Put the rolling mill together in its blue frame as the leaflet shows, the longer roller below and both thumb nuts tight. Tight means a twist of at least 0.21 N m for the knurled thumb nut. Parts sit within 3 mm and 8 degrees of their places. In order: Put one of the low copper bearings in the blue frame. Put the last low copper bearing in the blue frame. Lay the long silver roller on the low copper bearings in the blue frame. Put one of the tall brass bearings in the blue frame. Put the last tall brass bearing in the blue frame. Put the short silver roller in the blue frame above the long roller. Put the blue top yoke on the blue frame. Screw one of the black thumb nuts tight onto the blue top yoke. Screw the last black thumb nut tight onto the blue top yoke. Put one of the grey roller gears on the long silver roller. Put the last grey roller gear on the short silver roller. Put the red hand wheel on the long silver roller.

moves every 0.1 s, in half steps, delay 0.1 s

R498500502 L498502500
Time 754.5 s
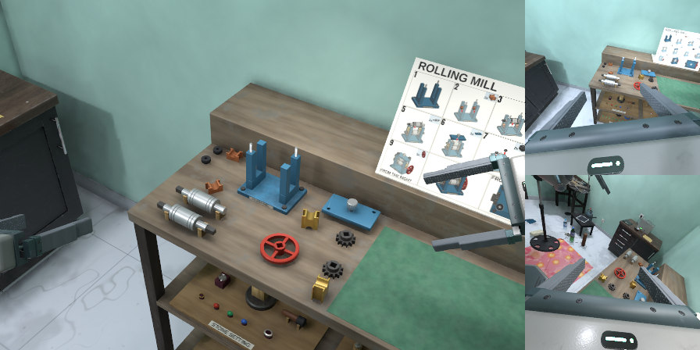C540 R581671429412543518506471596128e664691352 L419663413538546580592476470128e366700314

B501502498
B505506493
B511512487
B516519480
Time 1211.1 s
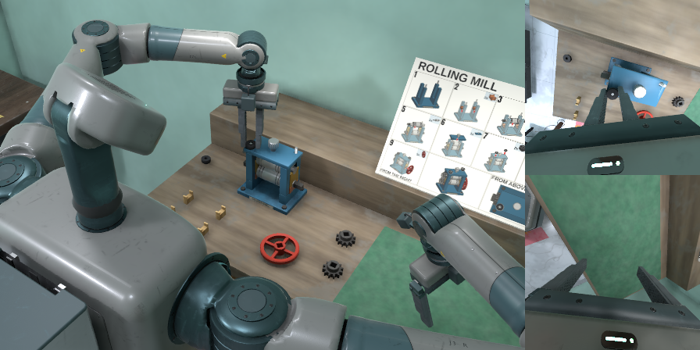C540 R602725419533594508582467547120e604659331 L500713535500600500596500473027e414642528

L492498500500638500500
L492498500500636500500
L492498500500636500500
L492498502500638500500
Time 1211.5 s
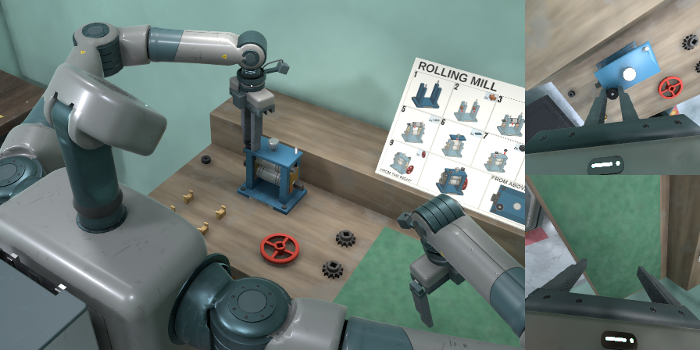C540 R602725419533594508582467547120e604659331 L500713535500600500548500412027e414643528

L492498502500636502500
L490498502500624502500
L492498504500608502500e512506499
L492498504500598502500
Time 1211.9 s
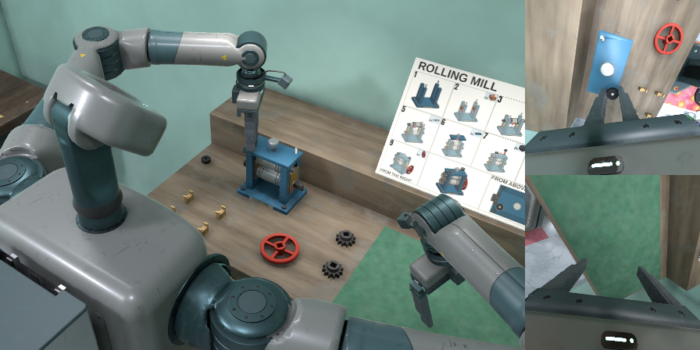C540 R602725419533594508582467547120e604659331 L500713535501600500474500403027e414646529

L492498504502594502500
L494498504502592500500
L494498502502592500500
L496498502500592500500
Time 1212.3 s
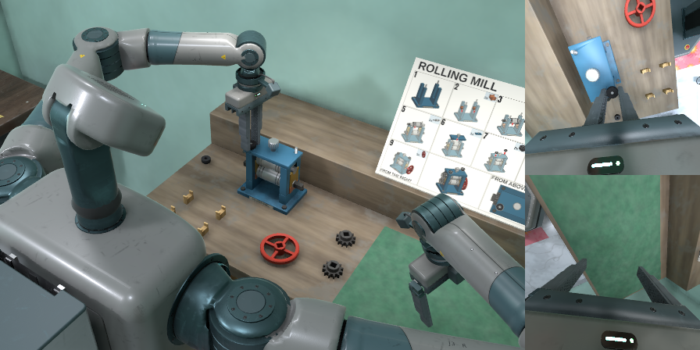C540 R601725419533594508582467547120e604659331 L500713535500600500428500431026e414646529

L496498500500594500500
L496498500500594500500
L496498498500590500500
L496498496500564500500
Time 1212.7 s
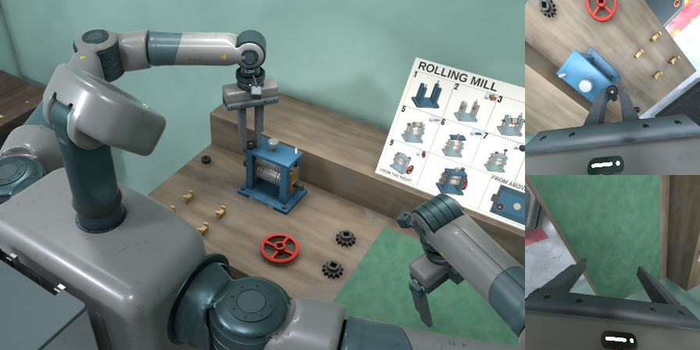C540 R601725419533594508582467547120e604659331 L500713536500600500403500476027e414648529

L494498496500536500500
hold
hold
hold
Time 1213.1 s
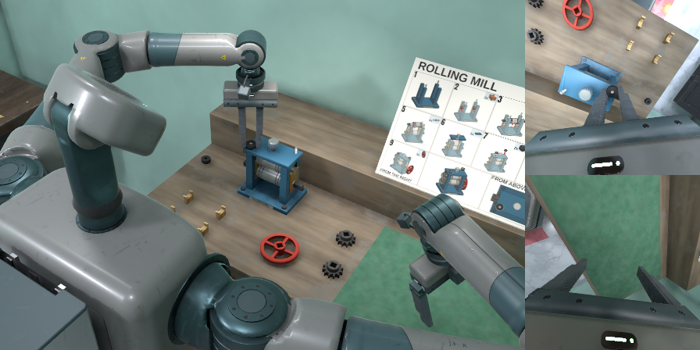C540 R601725419533594508582467547120e604659331 L500713535500600500400500503026e413648529

hold
R496498500496490498500 L494498498500502502517
R494498502494480498500 L494494498
R492498504488468497500 L494472498
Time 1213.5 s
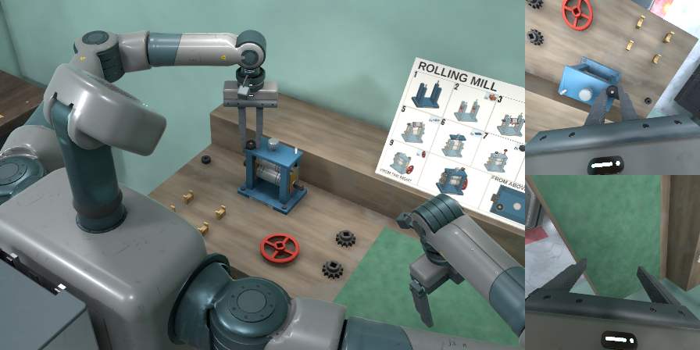C540 R601725419533594508581467549120e604659331 L500713535500600500400500504040e413648529

R490498504486460497500 L494450502500498500500
R490500506484456495500 L483450511500484500500e498470496
R490500506484454495500 L469468525500470500504e484482499
R490500506484454495500 L456496536500460500500
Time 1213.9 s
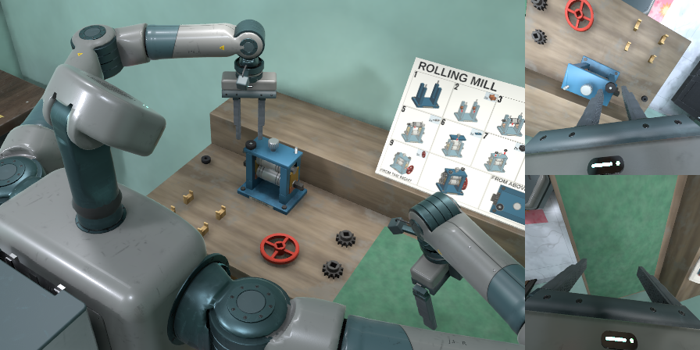C540 R600725420533594508567471568120e604659332 L498707536500600500400500500047e413645529

R490498504484454495500 L452514542500454500500
R490498504484454495500 L450524544500452500500
R490498504482454495500 L450528544500450500503
R488500505482452497500 L450530544500450500500
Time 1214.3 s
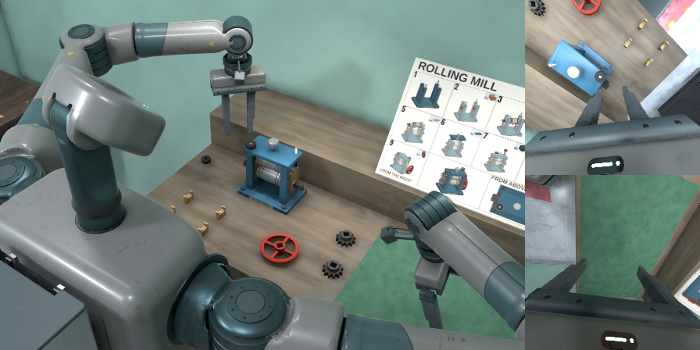C540 R599725421533594508545476586120e604658334 L491708543500600500403500474050e407645529

R488500505482452497500 L450538544500450500500
R490500506484454497500e503494522 L450546544500452500500
R490500504484454495500e503492520 L448554542500452500500
R490500504484454495500 L448564540502452500500
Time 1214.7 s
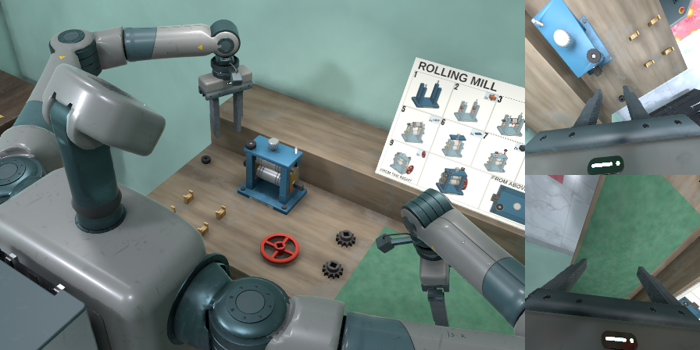C540 R597725422533594508523484596120e605658336 L484714550500600499413500451050e400648530

R490500504484454495500 L448572540502452500504
R490498504484454495500 L450580542502452500500
R490498506484456497500 L450580544500452500497
R492498504486462497500 L450582544500452500500
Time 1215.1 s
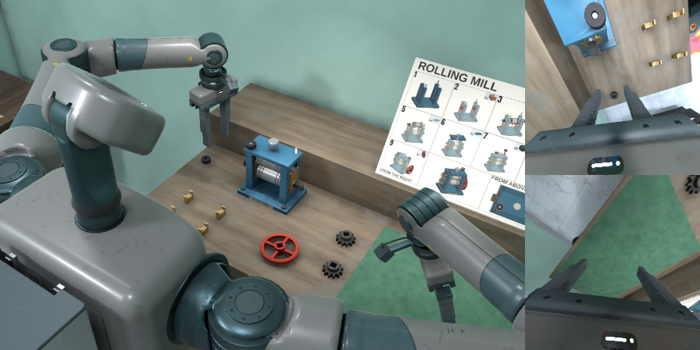C540 R596725423533594508496493600120e605657337 L476725557500600500430500429054e394653530

R494500504490470498500 L450578542500454500500
R496500500494482498500 L458566534502460500500
L469550525502470500500
L481528513
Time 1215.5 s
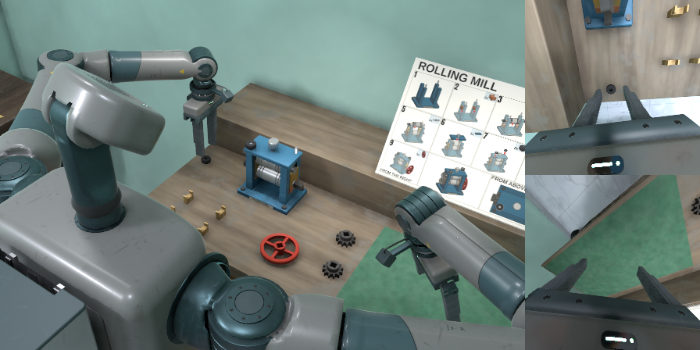C540 R595725424533594508477500597120e605657338 L467739565499600499453499412051e390660530

L490514506500492500500
hold
hold
hold
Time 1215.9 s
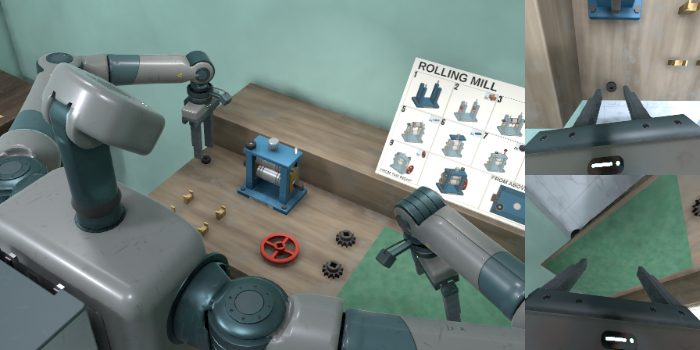C540 R595725424533594508476500597120e605657339 L466742566499600499458499409051e389662530

hold
hold
L500498496
hold
R500500498
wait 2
L502522498502500498500
L506544498
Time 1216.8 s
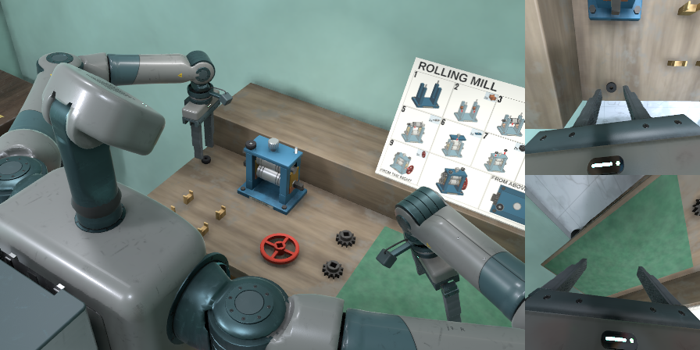C540 R595725424533594508477500597120e605657338 L466742566499600499458499409051e389662530

L506554498
L502546500
L500530500
hold
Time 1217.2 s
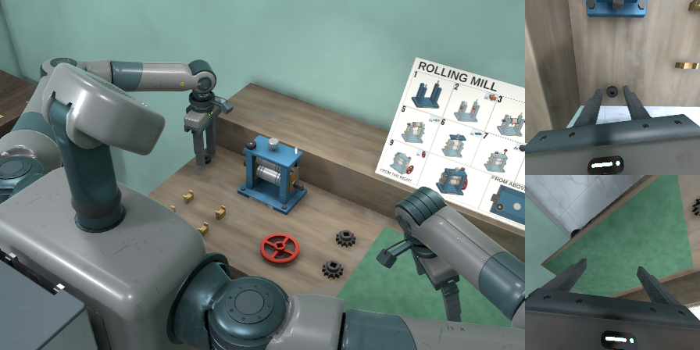C540 R595725424533594508477500597120e605657338 L467748566500600500458500409051e390666530

hold
hold
hold
L498498498500500500460
L498498498500500500460
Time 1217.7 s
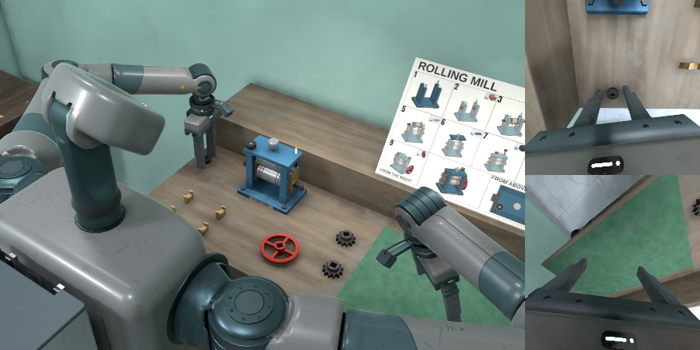C540 R595725424533594508477500597120e605657338 L467751566500600500458500409051e390667530

L498498498500500500460
L498500498500500500473
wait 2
L498486498
L498464498e514484503
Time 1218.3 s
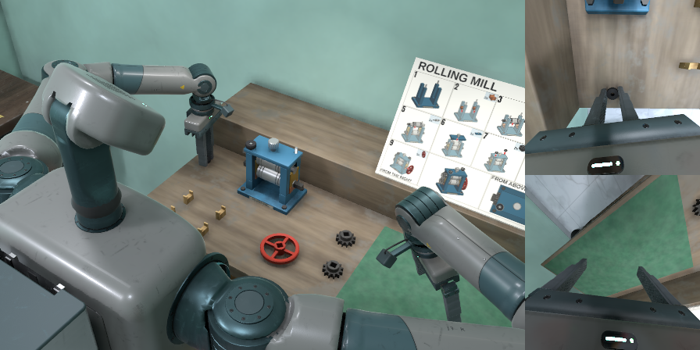C540 R595725424533594508477500597120e605657338 L467751566500600500458500409026e390667530

L500446498e512472503
L500442498
L498452500
L498472500
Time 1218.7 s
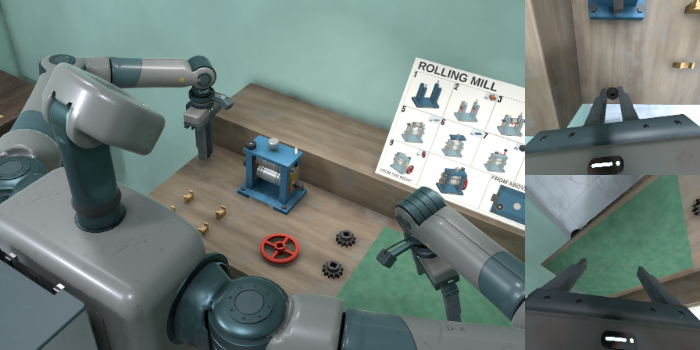C540 R595725424533594508477500597120e605657338 L467744566500600500458500409026e390662530

hold
L498496498
hold
hold
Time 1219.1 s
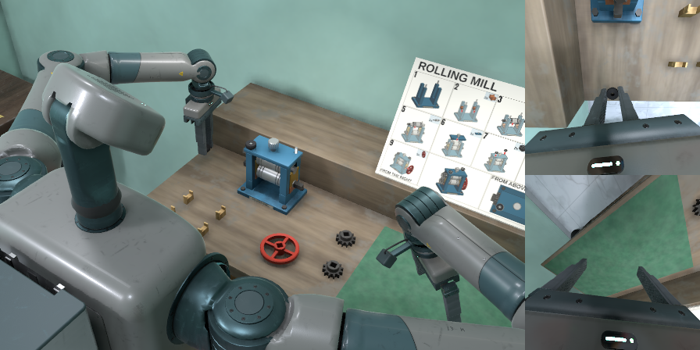C540 R595725424533594508477500597120e605657338 L467741566500600500458500409026e389661530

L517482489500490500500
L535464477500480500500
L560438463500468500500
L572422453502460500500
L580412447500456500500
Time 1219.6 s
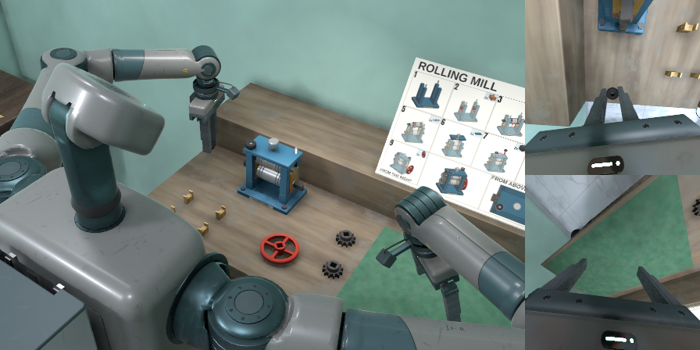C540 R595725424533594508477500597120e605657338 L471737565500600500464500407026e393659530

L584410448500454500500
L584410448500452500500
L582408448500452500500
L582408448500452500500
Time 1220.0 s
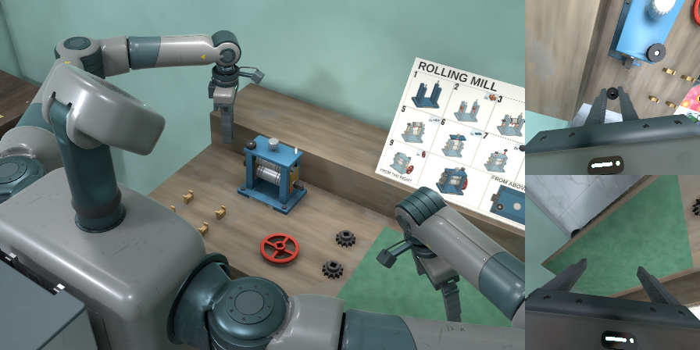C540 R595725423533594508477500597120e605657338 L484723557500600500488500401026e403651530

L582410448500452500500
L584418448500452500500e597456480
L584430446500452500500e597460476
L586446446500454498500e595466474
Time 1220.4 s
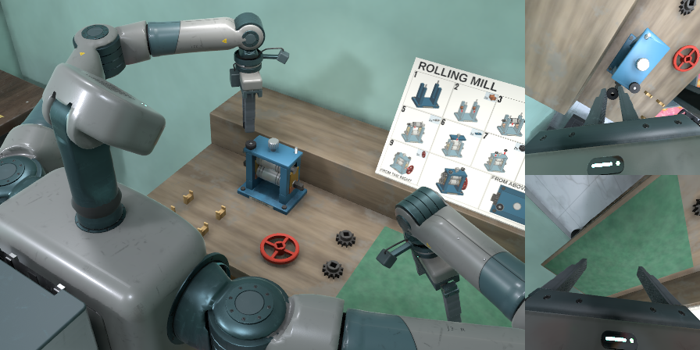C540 R595725423533594508477500597120e605657338 L498708548500600500516500401026e416643528

L584464446500454500500
L584486448500452498500
L582506448500452500500
L580522449502454498500
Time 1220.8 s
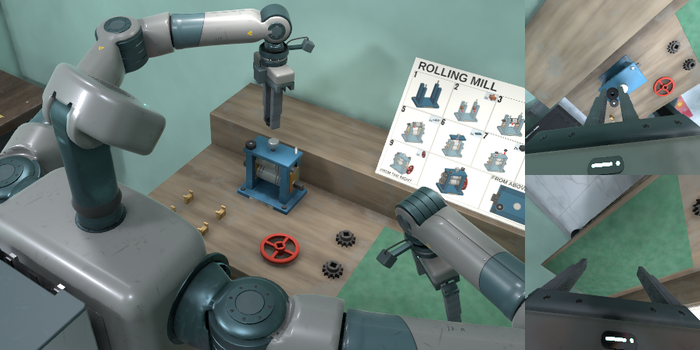C540 R595725423533594508477500597120e605657338 L515700539499600500545500411026e430638524

L574534453502458500500
L554544464502470498500
L531546477500482498500
R496498500 L513534489
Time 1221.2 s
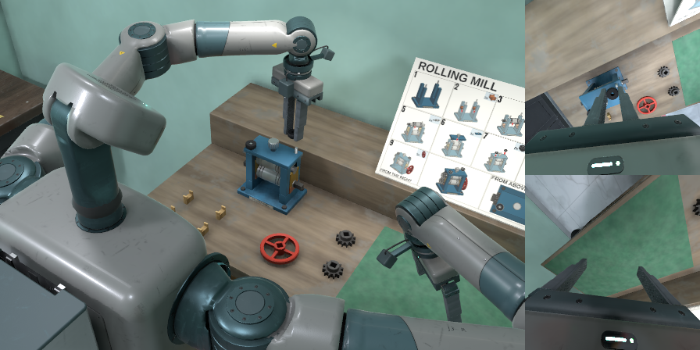C540 R596725423533594508477500597120e605657338 L528704531499600500566501425026e442639520

hold
hold
L496502498
hold
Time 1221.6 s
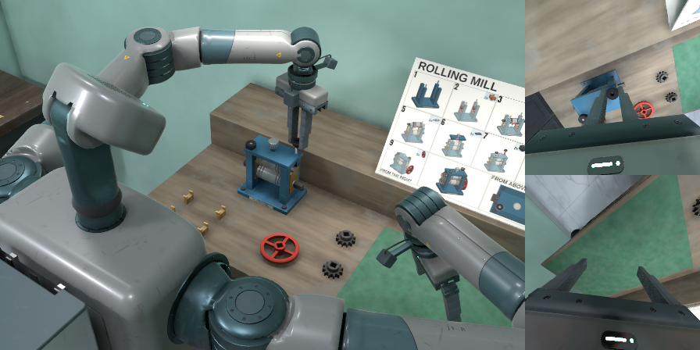C540 R595725424533594508477500597120e605657338 L530709530500600500568500427026e444642520

hold
hold
hold
L494500500
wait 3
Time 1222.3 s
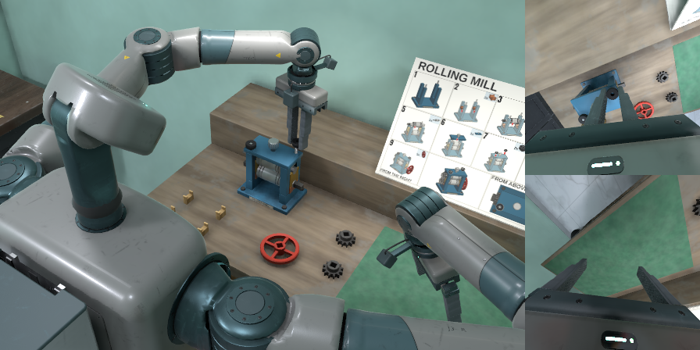C540 R595725423533594508477500597120e605657338 L529709530500600500568500427026e443642520

hold
L496500500
L494502500
L494506500
L496510500
L496512500
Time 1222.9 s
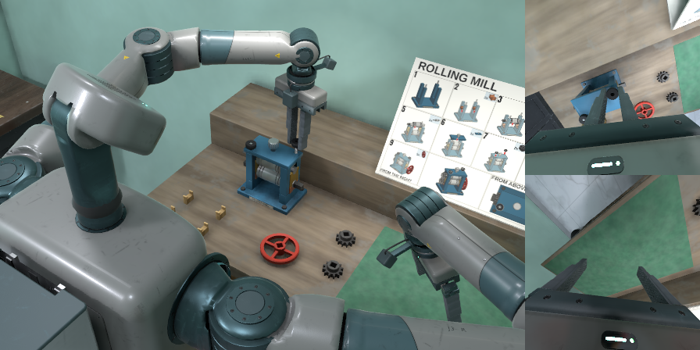C540 R595725423533594508477500597120e605657338 L529709530500600500568500427026e443642520

L498514500
L496516498
L496516498
L496512500
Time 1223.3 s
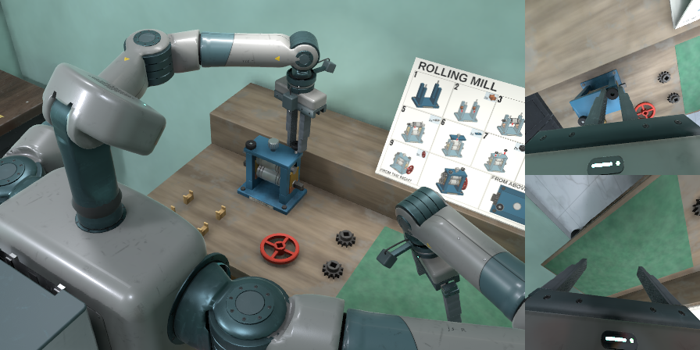C540 R595725423533594508477500597120e605657338 L529712530500600500568500427026e443644520

hold
hold
hold
L496504500500544500500
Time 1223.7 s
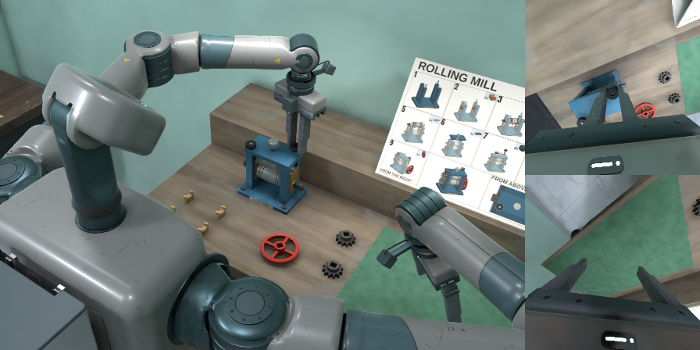C540 R595725423533594508477500597120e605657338 L529713530500600500568500427026e443644520

L496504500500590500500
L496502500500626500500
L496502502500638500500
L496502502500640500500
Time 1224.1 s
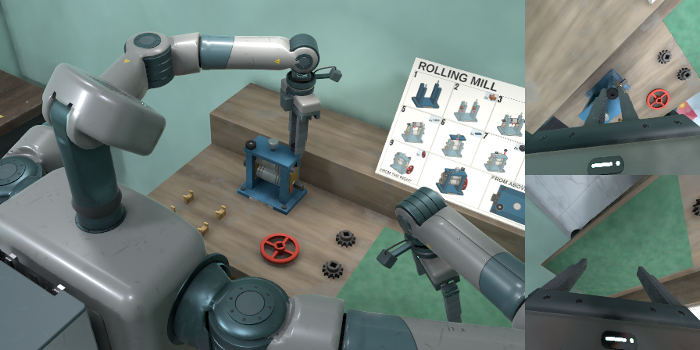C540 R595725423533594508477500597120e605657338 L529713530500600500526500404026e443645520

L496502502500642500500
L496502502500642500500
L496502504500644500500
L496502504500642500500
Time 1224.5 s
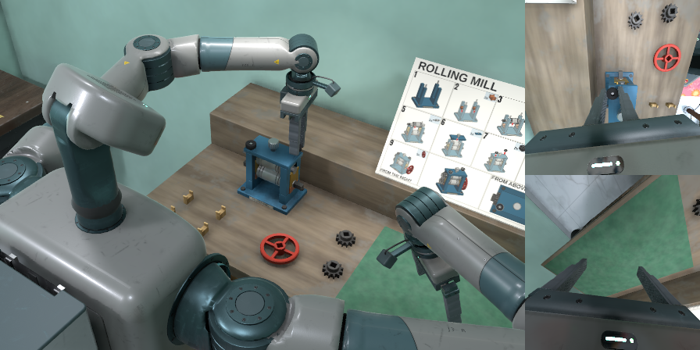C540 R595725423533594508477500597120e605657338 L529713530500600500449500414026e443647521

L496502504500642500500
L496502504500642500500
L496502504500644500500
L496502504502644498500
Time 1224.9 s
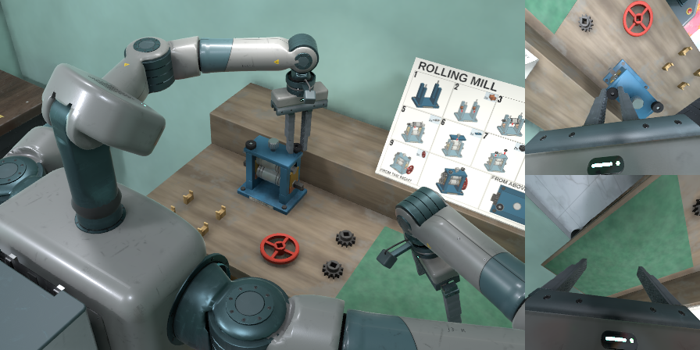C540 R595725423533594508477500597120e605657338 L529713530500600499402500478026e443648521

L498502504502644498500
L498502506502642498500
L498502506500642498500
L498502504500642498500
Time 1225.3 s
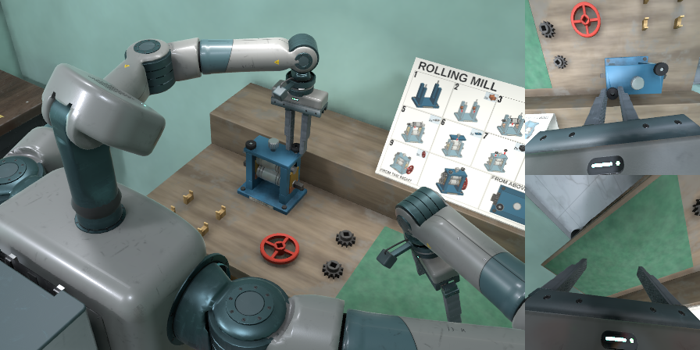C540 R595725423533594508477500597120e605657339 L529713530500600499412500547026e443649521

L498502504500636498500
L498502504500598498500
hold
hold
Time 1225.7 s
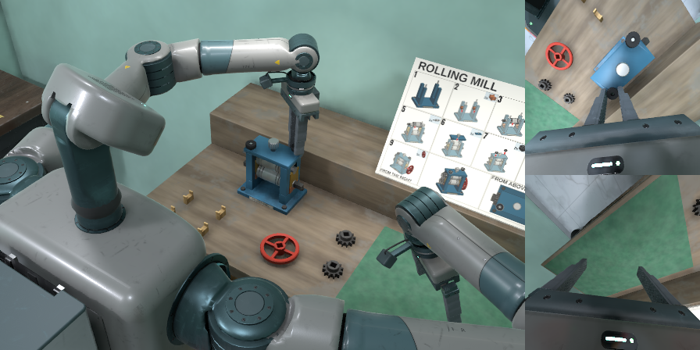C540 R595725423533594508477500597120e605657339 L529713530500600499467501594026e443650521

hold
hold
hold
L498502504500502500515
L498502504500502500511
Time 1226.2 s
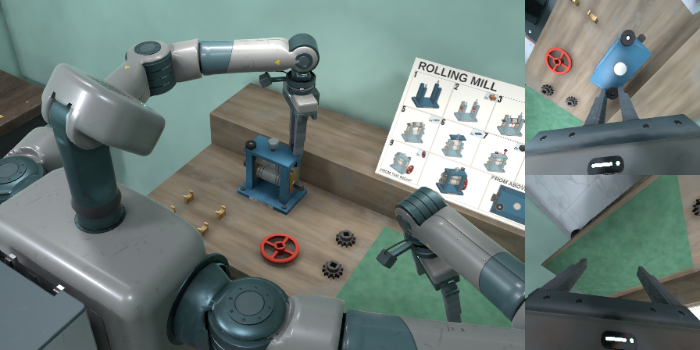C540 R595725423533594508477500597120e605657339 L529713530500600499475501597026e443650521

hold
L498500498500500498500
L496498496502474498500
L496498498502430500500e508496494
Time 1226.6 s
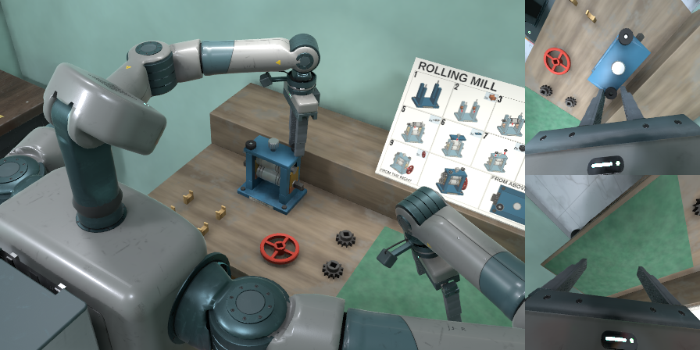C540 R596725424533594508477500597120e605657338 L529713531499600499476501597037e444650521

L496498498500390500500
L498498498500368500500
L498498498500360500500
L498500498500356500500
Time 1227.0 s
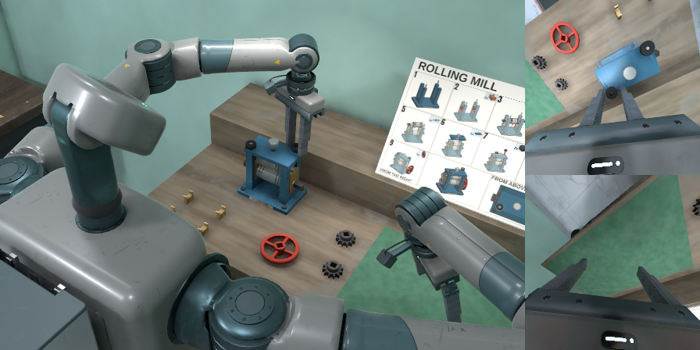C540 R595725423533594508477500597120e605657338 L529713531500600500432500574037e443649521

L496500498500356498500
L496500498500356498500
L496500500500356500500
L496500498500356500500
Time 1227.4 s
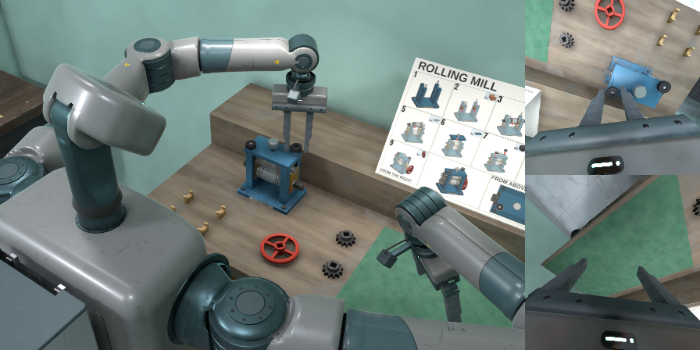C540 R595725423533594508477500597120e605657338 L529713531500600500400500501037e443648521

L496500498500356500500
L496498498500356500500
L496498500500356498500
L498500500500354498500e512494495
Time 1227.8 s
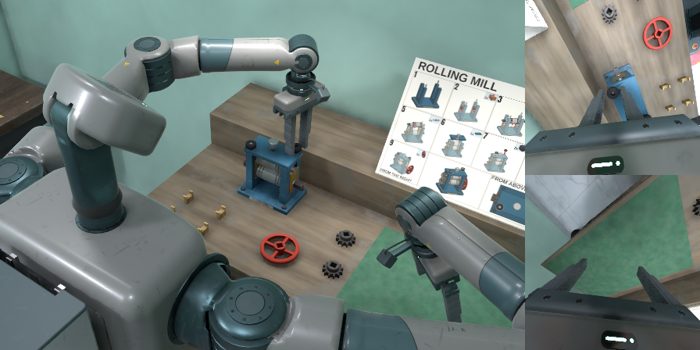C540 R595725423533594508477500597120e605657338 L529713531500600500432500427037e443647521

L498500500500354500500
L498498498500356500500
L496498498500356500500
L496500498500356500500
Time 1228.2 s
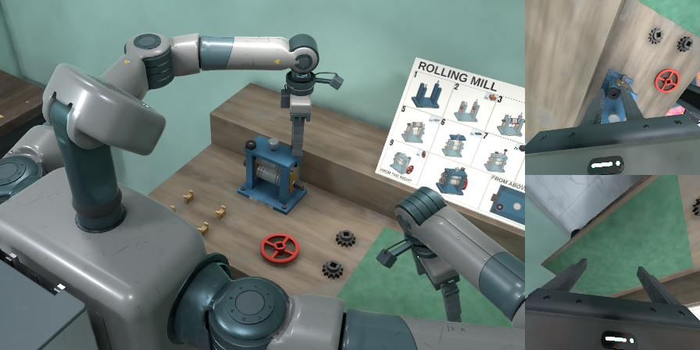C540 R595725423533594508477500597120e605657338 L529713531500600500508500400037e443645520

L496500498500356500500
L496500498500356500500
L496500498502356500500
L496498500502356500500
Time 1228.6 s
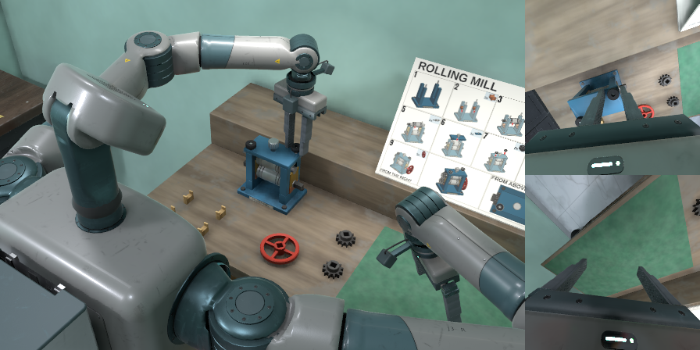C540 R595725424533594508477500597120e605657338 L529713531499600500579500438037e443644520

L498498498500356500500
L498498498500356500500
L496498498500354500500
L496498498500354500500
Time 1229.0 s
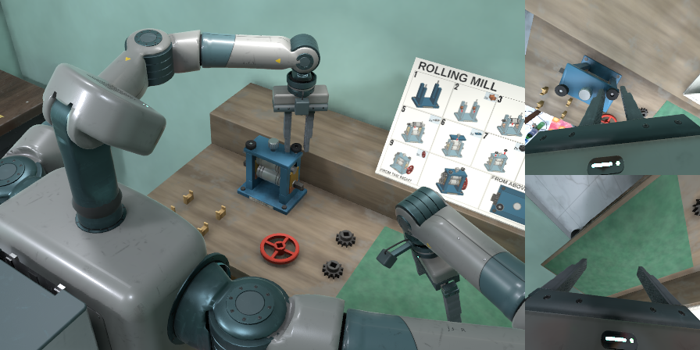C540 R595725423533594508477500597120e605657338 L529713531499600500599501516037e444643520

L496498498500356500500
L496500498500356500500e514494493
L496500498500380500500
L496500498500424500500
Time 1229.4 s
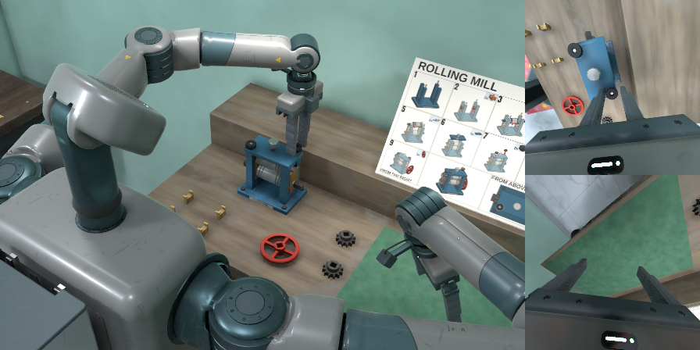C540 R595725423533594508477500597120e605657338 L529713530500600499555501584037e444641519

hold
hold
hold
hold
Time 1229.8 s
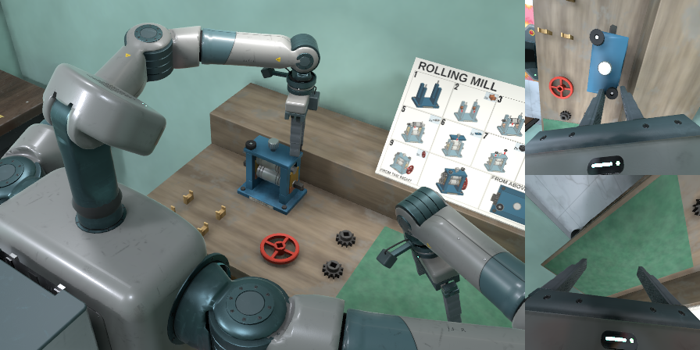C540 R595725423533594508477500597120e605657338 L529713530500600499525501597037e444640519

L498500500500500500463
hold
hold
hold
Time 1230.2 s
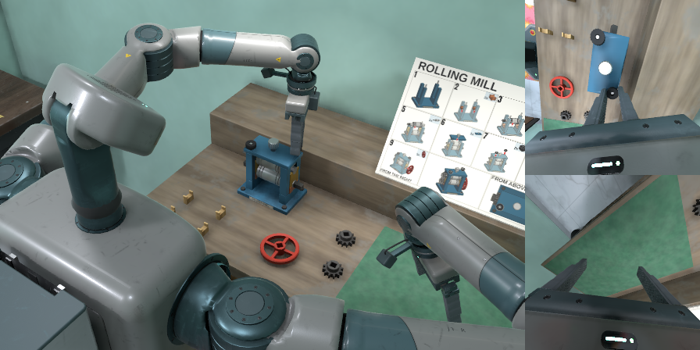C540 R595725423533594508477500597120e605657338 L529713530499600499525501597026e444640519

L498500502502508500500
L498500502502546500500
L498500502500590498500
L498498502500624498500
L496498502500638498500
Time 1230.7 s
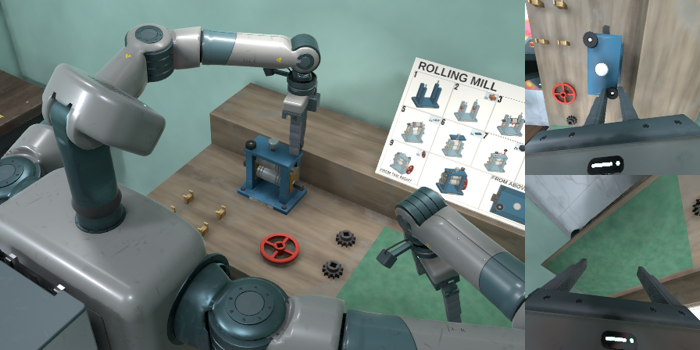C540 R595725423533594508477500597120e605657338 L529713530499600499544501590026e444640519

L496498502500644498500
L498498502500644498500
L498498502500644498500
L498498502500646498500
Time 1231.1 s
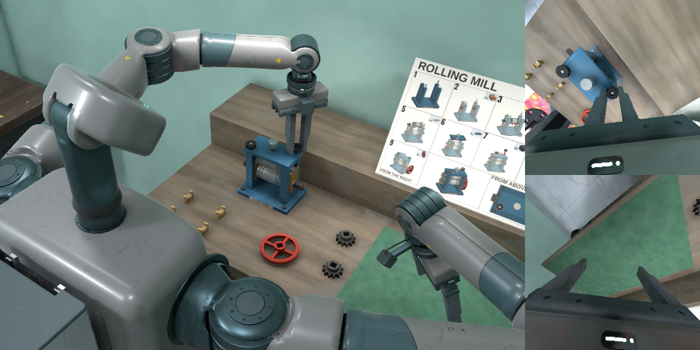C540 R595725423533594508477500597120e605657338 L529713530499600500595501531026e444642520

L498498504500646498500
L498498504500646498500
L498498504500646498500
L498498504500646498500
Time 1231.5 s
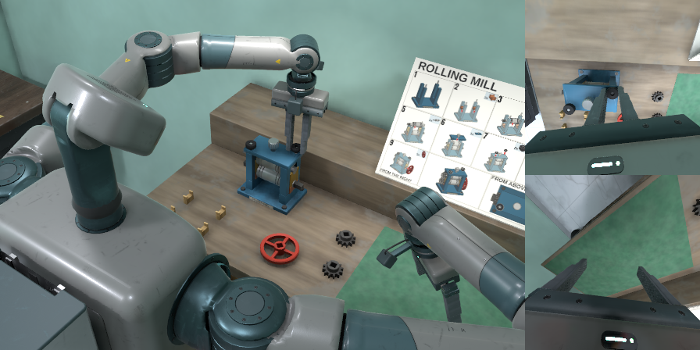C540 R595725423533594508477500597120e605657338 L529713530499600500592501461026e443644520

L498498504500646498500
L498498504500644498500
L498498504500644498500
L498498504500646498500
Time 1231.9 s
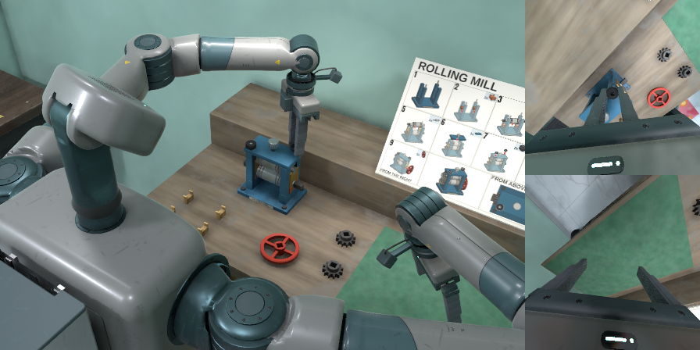C540 R595725423533594508477500597120e605657338 L529713530499600500524500403026e443646520

L498498502500646498500
L498498502500646498500e512506497
L500498502500646498500
L500498502500646500500
